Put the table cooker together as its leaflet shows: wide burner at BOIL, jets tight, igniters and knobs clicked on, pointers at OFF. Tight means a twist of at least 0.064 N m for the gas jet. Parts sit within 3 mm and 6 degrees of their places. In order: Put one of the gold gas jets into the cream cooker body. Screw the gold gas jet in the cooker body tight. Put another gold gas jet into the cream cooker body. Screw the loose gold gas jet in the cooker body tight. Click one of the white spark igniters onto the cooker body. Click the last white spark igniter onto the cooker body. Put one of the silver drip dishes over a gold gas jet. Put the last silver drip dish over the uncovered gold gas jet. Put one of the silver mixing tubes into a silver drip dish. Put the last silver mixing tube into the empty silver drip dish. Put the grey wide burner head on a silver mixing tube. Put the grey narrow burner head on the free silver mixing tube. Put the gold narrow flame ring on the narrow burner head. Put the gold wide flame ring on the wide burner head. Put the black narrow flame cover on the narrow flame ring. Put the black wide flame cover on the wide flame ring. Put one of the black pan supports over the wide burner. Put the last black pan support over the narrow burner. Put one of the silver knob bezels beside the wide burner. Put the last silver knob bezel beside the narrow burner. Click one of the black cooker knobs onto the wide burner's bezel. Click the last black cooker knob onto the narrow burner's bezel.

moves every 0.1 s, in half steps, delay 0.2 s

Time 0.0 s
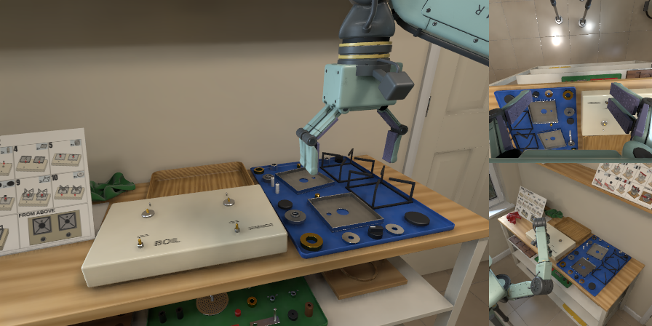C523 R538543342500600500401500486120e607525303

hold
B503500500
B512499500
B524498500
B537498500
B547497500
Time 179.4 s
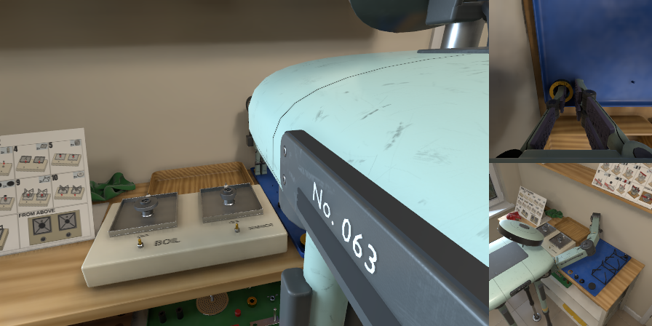C523 R512605480500600500520500402015e571548412

hold
hold
R500500500500500500497
hold
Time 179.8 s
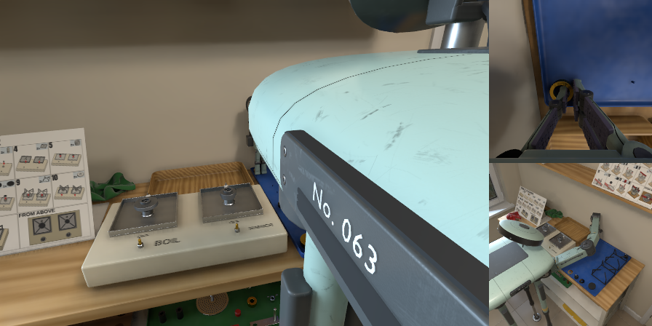C523 R512605480500600499520499402008e571548412

hold
hold
hold
R500486500
R500470500
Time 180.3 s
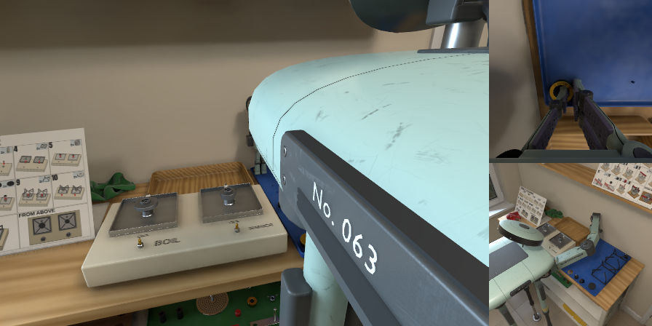C523 R512605480500600499520499402008e571548412

R500450500
R500434500
R498416501
R498404501
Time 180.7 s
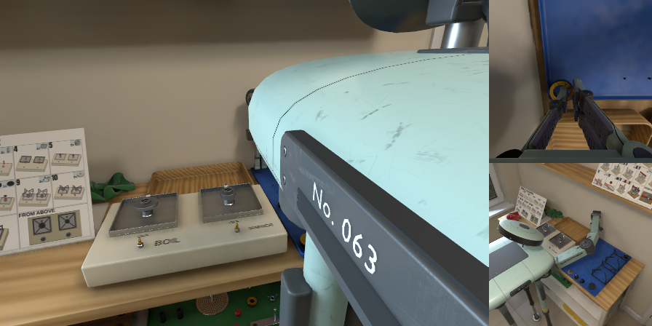C523 R512598480500600500520500402008e570546412

R500402500
R497408492502498499500
R487436460502490499500
R480468429500480500500e536478478
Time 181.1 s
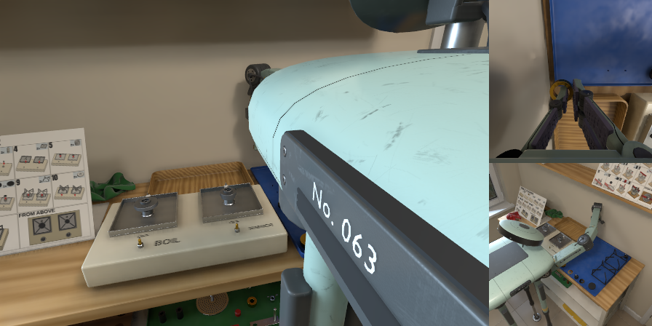C523 R512578480500600500520500402008e565538410

R477488409500474500500e552500484
R475494406500474500500e547504487
R474496404498474501500
R474496404497474499500
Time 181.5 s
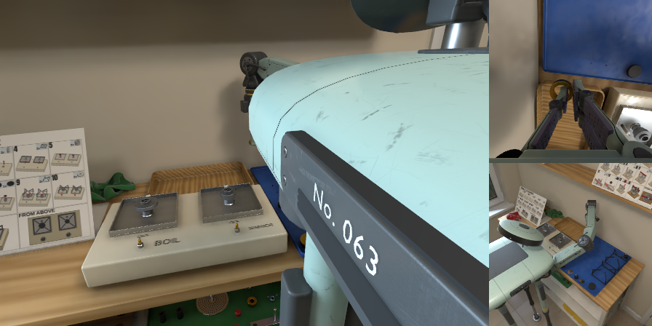C523 R507571465500600501534501406008e570534406

R472498403497472499500e523496487
R470500402497472499500e518518502
R472500405498474501500e514522507
R472498405498474501500e508510502
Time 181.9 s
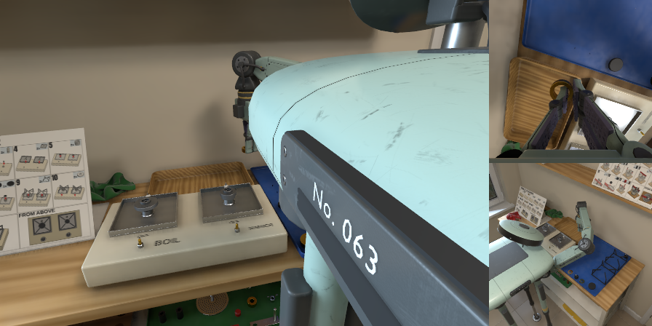C523 R502571445500600501552501414008e577533402

R472496405497474499500e503500498
R471496404497472499500
R471496404498472501500
R473498407498474501500
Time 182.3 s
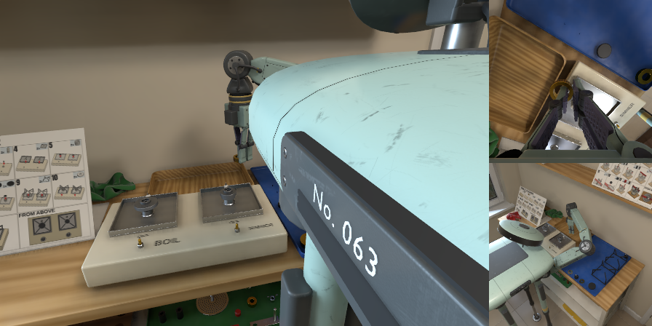C523 R496570425500600501567500426008e580535403

R476508415498480501500
R480520431497486499500
R486526454497492499500
R491524472e497510509
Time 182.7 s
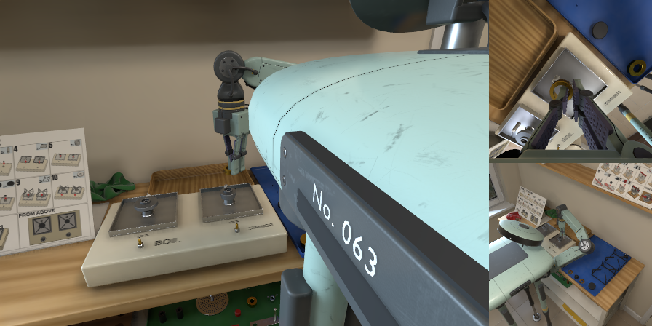C523 R491571407500600501578501438008e578533402

R497516488
hold
R500500500
hold
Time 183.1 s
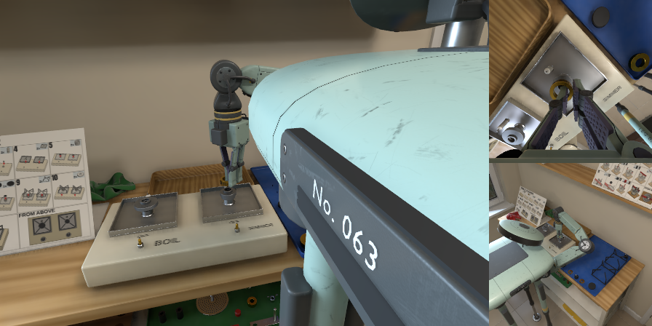C523 R489575402500600500580500440008e577534403

R500500500
R497506499
R497512499
R497514499
R500514500
R500514500
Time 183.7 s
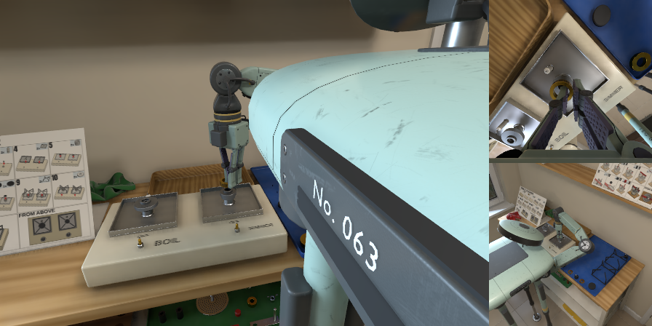C523 R489576401500600500580500440008e577534404

R500514500
R500514500
R500514500
R500510500
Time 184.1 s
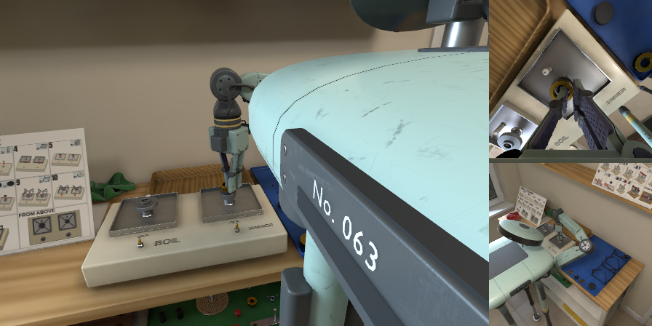C523 R488579401500600500580500440008e577535404

hold
hold
R500502500
R500500500500500500506
R500498500
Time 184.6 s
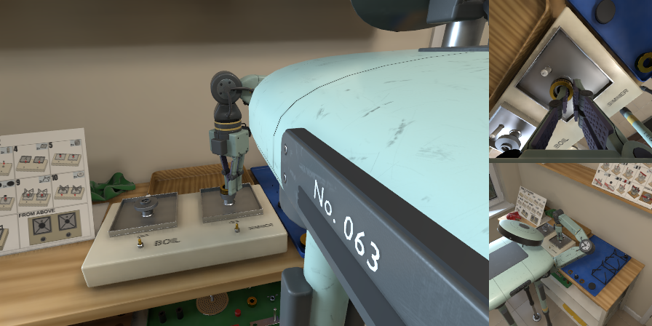C523 R489581401500600500580500440008e577536404

hold
hold
hold
R499492498
R499482498
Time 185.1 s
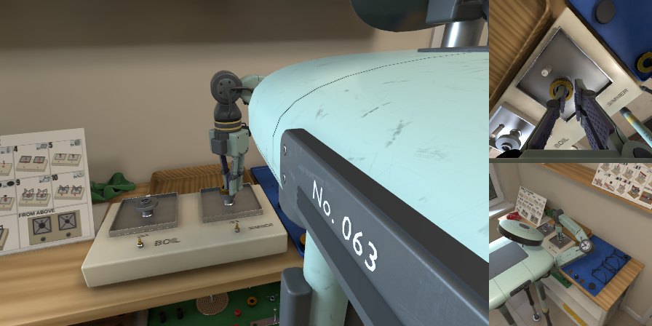C523 R488580401500600500580500440014e577535404

R500472500
R500466500
R500468500
R500476500
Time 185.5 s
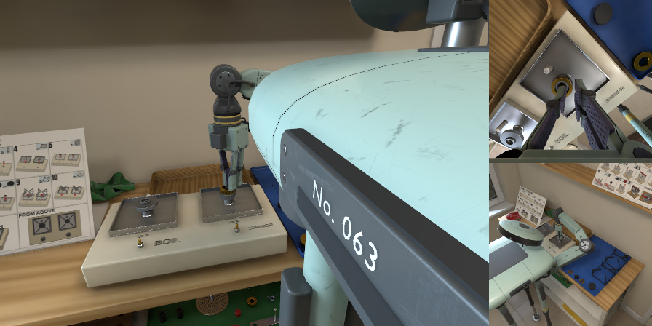C523 R488576401500600500580500440014e577534404

R500488500
hold
hold
hold
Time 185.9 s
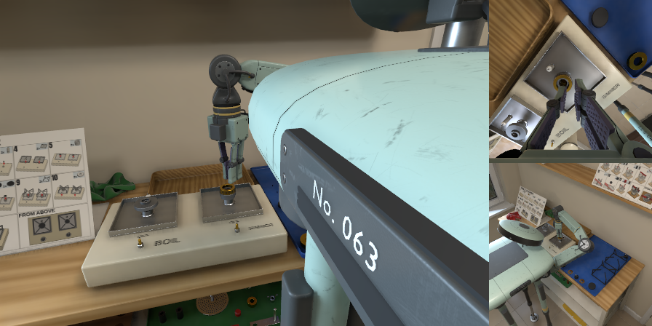C523 R488572401500600500580500440014e576532403

B495500500
B483500500
B468500500
B458500500
B457500500
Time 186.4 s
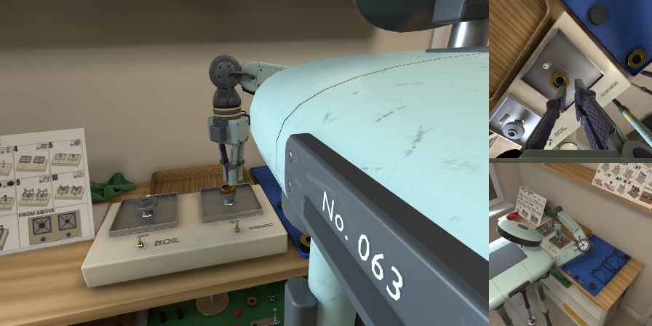C523 R489572397500600500580500440014e577532400

B468500500
B484500500
hold
hold
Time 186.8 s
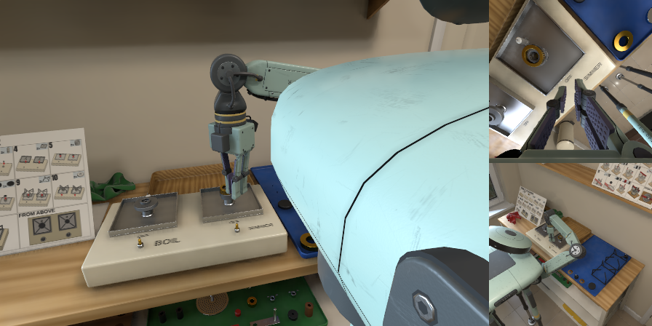C523 R491571381500600500580500440014e579532383

hold
hold
hold
hold
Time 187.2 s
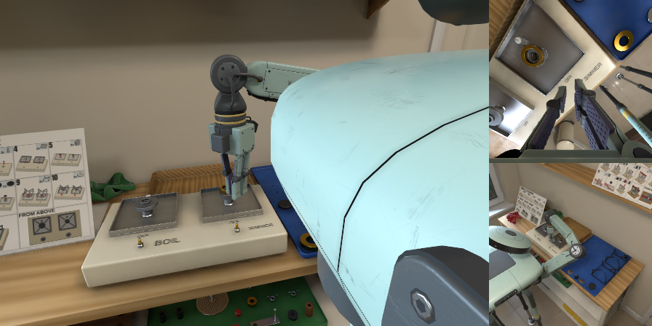C523 R491572382500600500580500440014e579532383

R504500499500494500540
R512500499500488500540
R519502499500480500540
R525504498500474500539
R531504496500468500500
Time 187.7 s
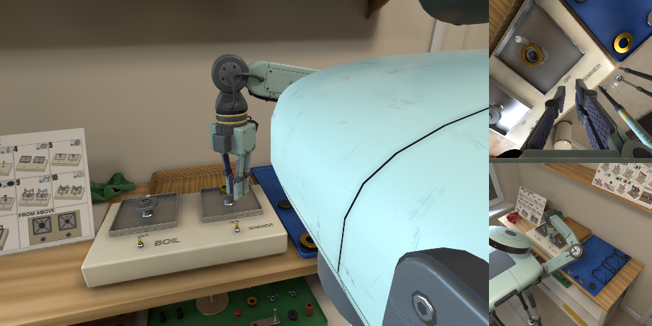C523 R492572381500600500582500443021e580533383

R535502495500464500500
R537504497500460500500
R536504500499460498500
R535504498499462498500
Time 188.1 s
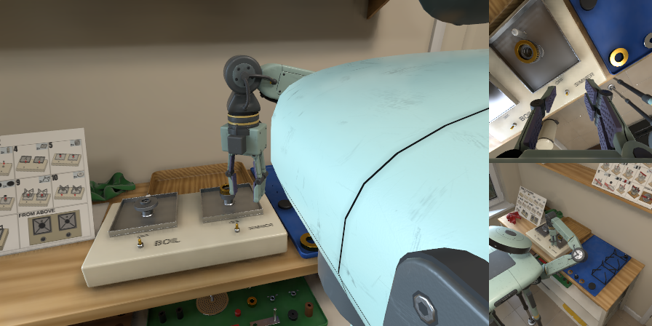C523 R498572381500600500593500463055e585538384

R537504497500462500500e531512486
R537504497500462500500e538500477
R537502497500462500500e539492471
R537504497499462498500e535496474
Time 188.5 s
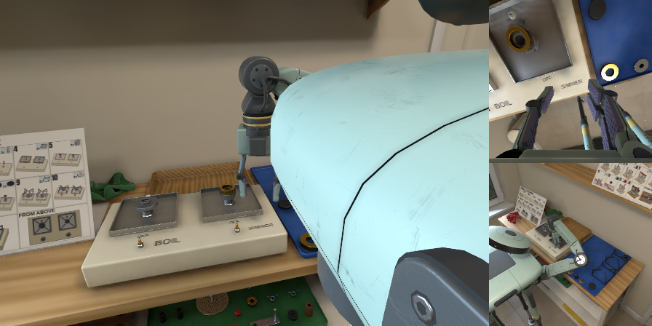C523 R506573380499600500600501491060e591544383

R537504497499462498500e536496471
R535504498500462500500e534500472
R535502498500460500500e535498469
R537504497500460500500e533502470
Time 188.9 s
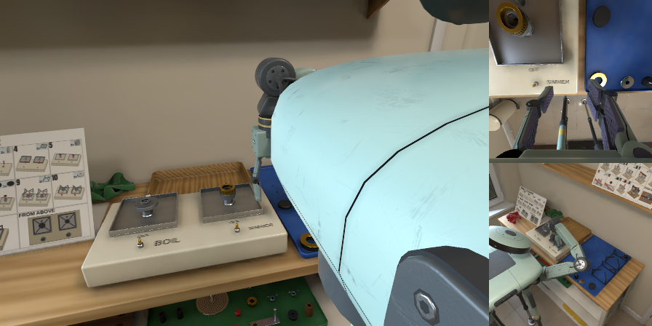C523 R514574380500600500598500519060e599543377

R537502497500462500500e532500469
R537502497500462500500e531502471
R535504495500462500500e531500467
R537504497500460500500e529504468
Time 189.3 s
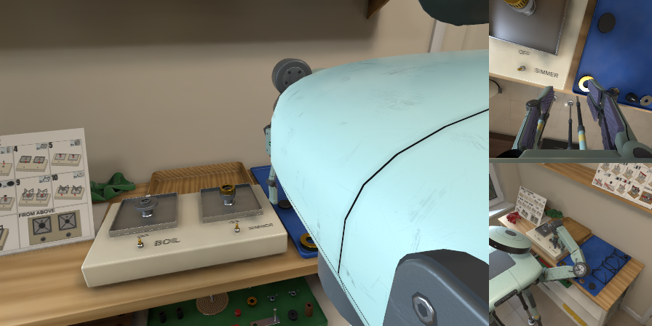C523 R522575379499600500589501546060e607544371

R537506497501460497500e530504465
R532518497499460498500e527510469
R529534497500462500500e530510465
R528548498500462500500e533506460
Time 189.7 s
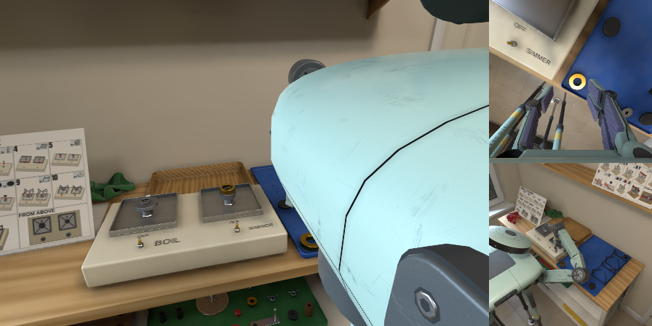C523 R529576378500600500572500570060e613544364

R527558496500466500500e531518467
R517568496500476500500e523536484
R506572498
R500560500
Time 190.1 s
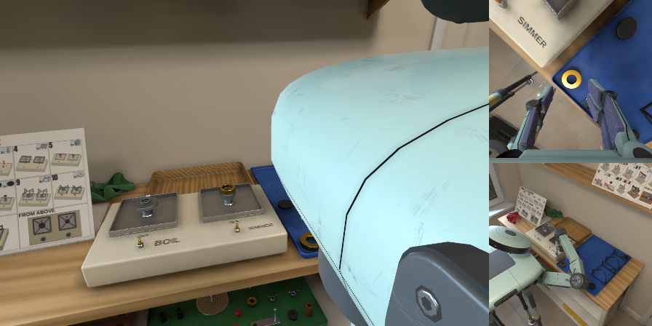C523 R535585378500600500550500586060e620547357

R500542500
R500520500
hold
hold
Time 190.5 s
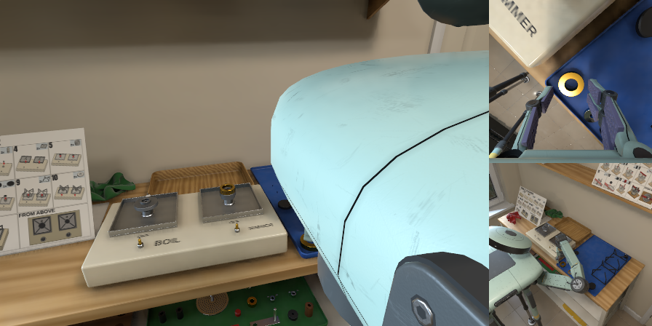C523 R536598377500600500546500589060e622554357

hold
hold
R501510502
R502518503
R501524502
